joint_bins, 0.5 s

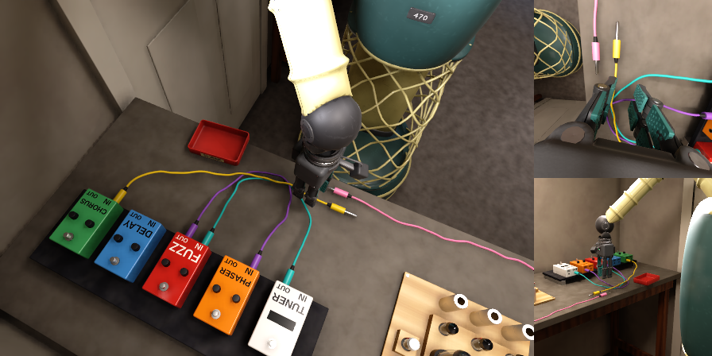R joints 137 16 29 110 -46 -44 -26, 689 -96 945, 0 0 -100, 97 -26 0, 31. Torso joints 607. Camera 1002 -72 1575, -42 -17 -89, -39 92 1

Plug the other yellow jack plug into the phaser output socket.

115 117 139 127 118 133 116 61 127
